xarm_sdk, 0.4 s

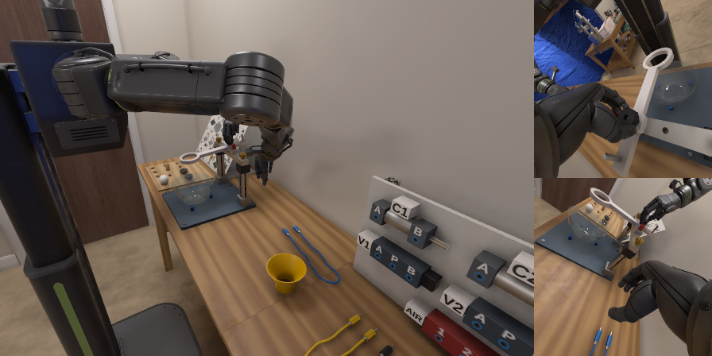R 475 -167 214, 0 0 -100, 27 96 0, 38, tips 12 14 105, 18 65 106, 4 64 106, -11 66 103, -23 67 92. L 517 147 253, 0 0 -100, 71 71 0, 26, tips 13 -21 104, 20 -60 105, 5 -59 105, -8 -35 47, -18 -35 43. Base. Camera 59 -813 590, 50 75 -44, 83 -55 2
right.set_servo_cartesian([474.9, -167.0, 213.8, 180.0, 0.0, 164.1])
right.set_gripper_position(400)
right.move_thumb(12.4, 13.9, 104.8)
right.move_index(17.9, 64.6, 105.9)
right.move_middle(3.9, 64.3, 105.7)
right.move_ring(-10.6, 65.6, 102.6)
right.move_little(-22.9, 66.6, 91.8)
left.set_servo_cartesian([517.4, 146.8, 252.7, -180.0, 0.2, 134.9])
left.set_gripper_position(277)
left.move_thumb(13.2, -20.6, 104.3)
left.move_index(20.1, -60.0, 105.2)
left.move_middle(5.0, -58.9, 104.7)
left.move_ring(-8.2, -35.4, 47.3)
left.move_little(-18.4, -35.0, 42.6)
base.move(0.0, 0.0, 0.0)

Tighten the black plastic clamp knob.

right.set_servo_cartesian([474.6, -166.2, 214.0, 179.9, 0.0, 164.1])
right.set_gripper_position(405)
right.move_thumb(12.4, 13.2, 104.7)
right.move_middle(3.9, 64.4, 105.7)
right.move_ring(-10.6, 65.7, 102.6)
right.move_little(-23.0, 67.2, 91.8)
left.set_servo_cartesian([517.2, 147.4, 252.9, -180.0, 0.2, 134.2])
left.set_gripper_position(118)
left.move_thumb(14.8, -47.2, 94.3)
left.move_index(18.0, -44.2, 100.6)
left.move_middle(5.0, -46.5, 100.3)
left.move_ring(-8.2, -36.0, 46.8)
left.move_little(-18.0, -34.7, 42.8)
base.move(0.1, 0.0, 0.0)
